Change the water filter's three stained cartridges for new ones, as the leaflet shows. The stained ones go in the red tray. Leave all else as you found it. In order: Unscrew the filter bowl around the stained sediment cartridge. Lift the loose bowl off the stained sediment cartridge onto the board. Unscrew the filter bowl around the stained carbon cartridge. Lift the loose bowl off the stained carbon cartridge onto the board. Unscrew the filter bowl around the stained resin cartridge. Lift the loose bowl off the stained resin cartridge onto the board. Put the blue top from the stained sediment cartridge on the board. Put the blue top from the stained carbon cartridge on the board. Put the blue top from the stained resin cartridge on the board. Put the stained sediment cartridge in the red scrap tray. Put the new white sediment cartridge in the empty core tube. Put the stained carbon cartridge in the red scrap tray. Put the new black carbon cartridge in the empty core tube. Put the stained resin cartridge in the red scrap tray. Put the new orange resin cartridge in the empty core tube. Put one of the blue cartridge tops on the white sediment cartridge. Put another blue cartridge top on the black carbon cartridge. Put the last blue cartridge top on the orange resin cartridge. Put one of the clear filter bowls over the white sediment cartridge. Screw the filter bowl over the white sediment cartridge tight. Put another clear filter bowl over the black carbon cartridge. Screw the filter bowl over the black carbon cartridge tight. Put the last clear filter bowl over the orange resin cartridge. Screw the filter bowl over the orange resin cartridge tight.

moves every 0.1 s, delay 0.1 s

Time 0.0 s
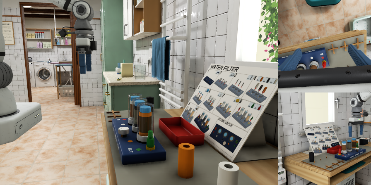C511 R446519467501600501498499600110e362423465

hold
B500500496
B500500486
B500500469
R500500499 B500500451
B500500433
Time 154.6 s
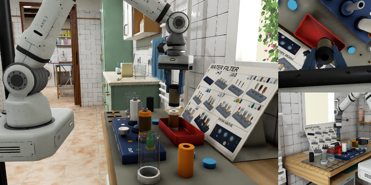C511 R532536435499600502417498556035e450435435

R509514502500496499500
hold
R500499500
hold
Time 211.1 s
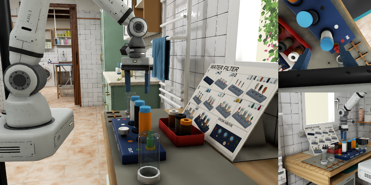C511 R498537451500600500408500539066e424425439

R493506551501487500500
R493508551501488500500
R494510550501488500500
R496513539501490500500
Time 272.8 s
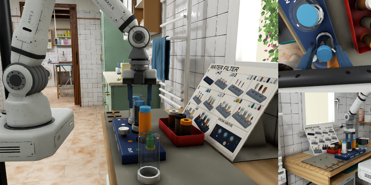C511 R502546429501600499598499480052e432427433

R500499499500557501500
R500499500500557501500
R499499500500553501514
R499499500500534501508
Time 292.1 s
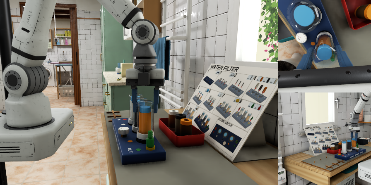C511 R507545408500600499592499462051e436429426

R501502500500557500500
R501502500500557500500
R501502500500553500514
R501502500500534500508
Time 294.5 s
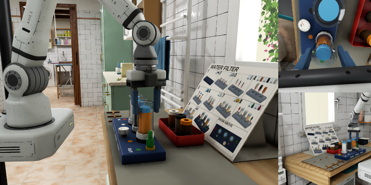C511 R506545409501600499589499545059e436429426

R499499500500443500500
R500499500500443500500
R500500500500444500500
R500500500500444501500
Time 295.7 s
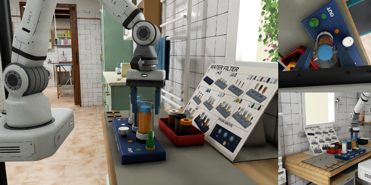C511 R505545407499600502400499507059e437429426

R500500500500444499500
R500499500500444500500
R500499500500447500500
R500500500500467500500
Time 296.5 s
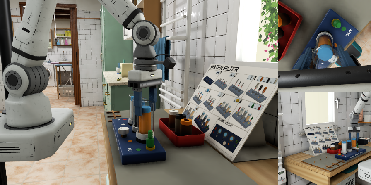C511 R506545407498600500435499424059e436429426

hold
hold
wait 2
R501500501500523499500
R501500500500547499500
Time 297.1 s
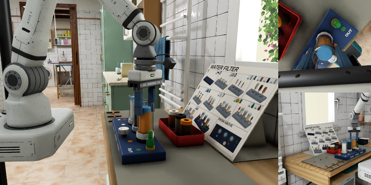C511 R505545407498600500435499424051e436429426

R500500500500557500500
R500500500500557500500
R500500500500556500500
R500500500500556500500
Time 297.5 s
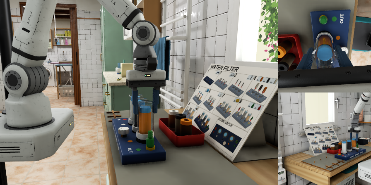C511 R505545407499600501400499499051e436429426

R500500500500557500500
R500500500500557500500
R501500500499556500500
R501500500499556500500
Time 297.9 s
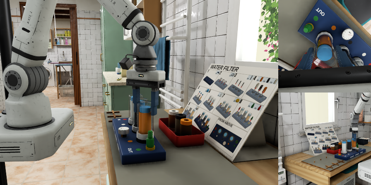C511 R504545408500600502425499566051e436429426

R501500500500557500500
R501500500500557500500
R501500500500556500500
R501500500500556500500
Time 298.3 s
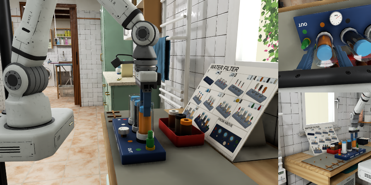C511 R505546409501600501509499600051e436429426

R501500500500557500500
R501500500500557500500
R501500500500556500500
R501500500500556501500
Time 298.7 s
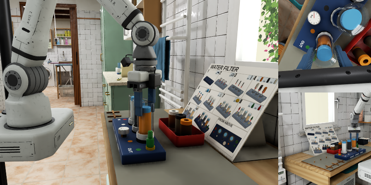C511 R506546409501600500573499568051e436429426

R501500499500556501500
R501500499500557501500
R501500499500557501500
R501500499500556501500
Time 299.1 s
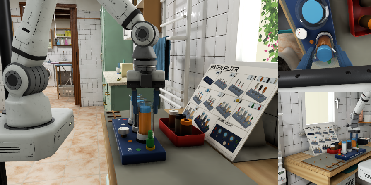C511 R506546409501600499600499492051e436429426

R500500499500556501500
R500500499500557501500
R500500499500557501500
R500500499500552501514
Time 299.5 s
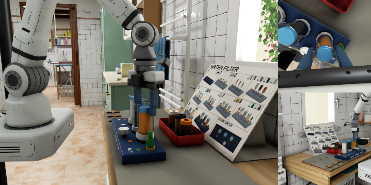C511 R507546407500600499552499415051e436429426

R500500499500533501509
hold
R500500500500502500500
hold
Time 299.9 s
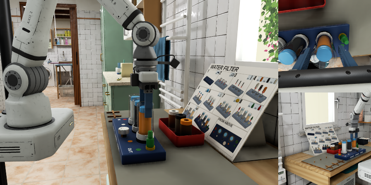C511 R507546407499600499515499401062e437429426

hold
hold
hold
R500500500500477500500
R500500500500454500500
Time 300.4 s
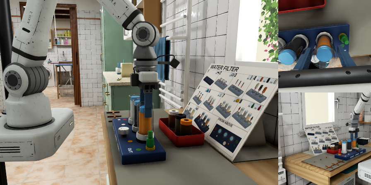C511 R507546407499600499518499402060e437429426

R500499500500444500500
R500499500500443500500
R500499500500444500500
R500500500500444501500
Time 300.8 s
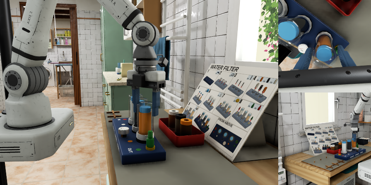C511 R507546408500600498589499455060e436429426

R499500500500444501500
R499500501501443500500
R499499501501443500500
R500500500500444500500
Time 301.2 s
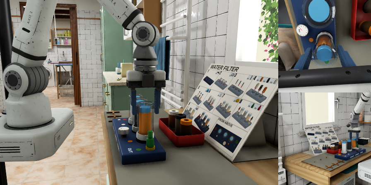C511 R506546409501600499597499526060e437429426

R500500500500444500500
R500501500500444500500
R500500500500444500500
R500500500500443500500
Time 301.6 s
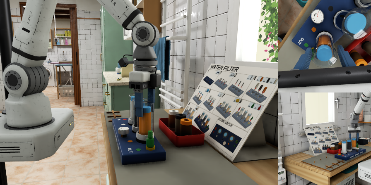C511 R505546409501600500537499593060e437429426

R500500500500443500500
R500500500500444500500
R500500500500444500500
R500500500500443500500
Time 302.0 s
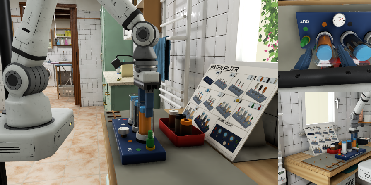C511 R505546408500600501456499590060e437429426

R500499500500443500500
R500499500500444500500
R500500500500444500500
R500500500500444500500
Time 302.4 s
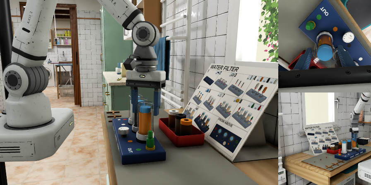C511 R505546408499600501407499537060e437429426

R500500500500444500500
R500500500500444500500
R500500500500443500500
R500500499500447500500
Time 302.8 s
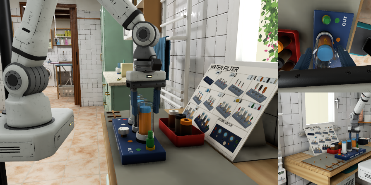C511 R505546407498600500415499447060e437429426

R500500499500467500500
R500500500500488500500
hold
R500500500500500500482
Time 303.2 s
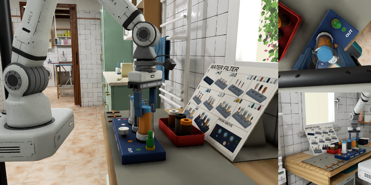C511 R506546407498600500434499424060e437429426

hold
hold
hold
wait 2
R500500501500523500500
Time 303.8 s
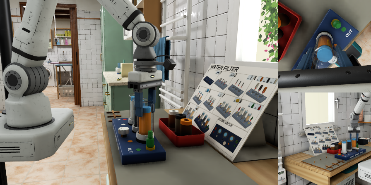C511 R506546407498600500434499424051e437429426

R500499501500547500500
R499499501500556500500
R499499501500557500500
R499499501500557500500
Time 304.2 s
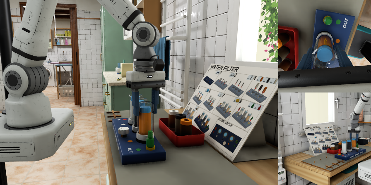C511 R505546407498600501405499468051e437429426

R500499501500557500500
R500500501500557500500
R500500501500557500500
R501500501500557500500
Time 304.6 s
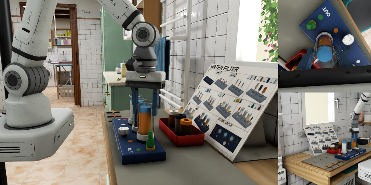C511 R504546408500600502418499558051e437429426

R501500501499557500500
R501500500499557500500
R501500500500557500500
R501499500500557500500
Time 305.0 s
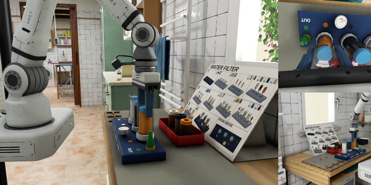C511 R504546409501600501488499599051e437429426

R501499500500557500500
R501499500500557500500
R501499500500557500500
R500499500500557501500
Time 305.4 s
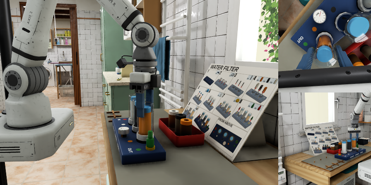C511 R505546409501600500565499576051e437429426

R500499500500557501500
R501499500500557501500
R501500500500556501500
R501499500500556501500
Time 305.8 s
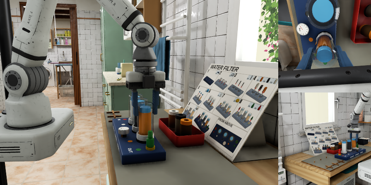C511 R506547409501600499599499512051e437429426

R500499499500557501500
R500499499500557501500
R500499499500556501500
R500499499500556501500
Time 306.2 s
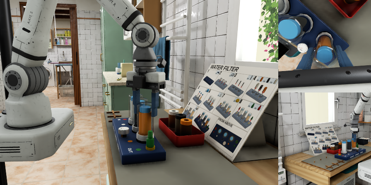C511 R507547408500600499569499427051e437429426

R500499499500553501514
R500499499500534501508
hold
hold
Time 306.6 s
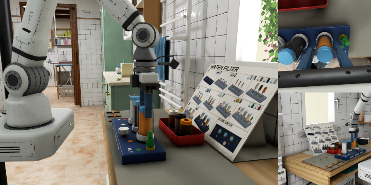C511 R507547407499600499516499401056e437429426

hold
R499500500500500500500
hold
hold
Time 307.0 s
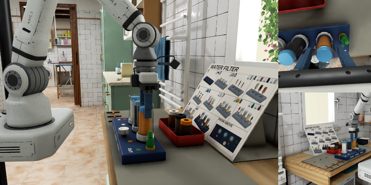C511 R506546407499600499514499401059e437429426

hold
R500500500500477500500
R500500501500454500500
R500500501501444500500
R500500500501443500500
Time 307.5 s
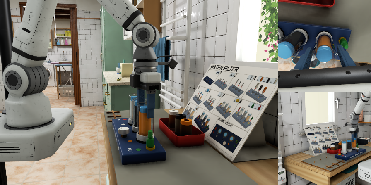C511 R507547408499600499554499416059e437429426

R500500500500444500500
R500499500500444500500
R500499501500443500500
R500500500500443500500
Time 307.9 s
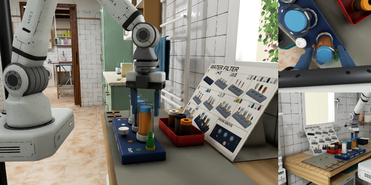C511 R507546409500600499599500484059e437429426

R499501500500444500500
R499501500500444500500
R500500500500444500500
R500500500500444500500
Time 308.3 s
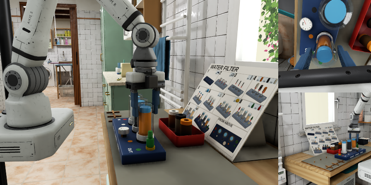C511 R506547409501600499584499554059e437429426

R501500500500443500500
R500500500500443500500
R500499500500444500500
R500499500500444500500
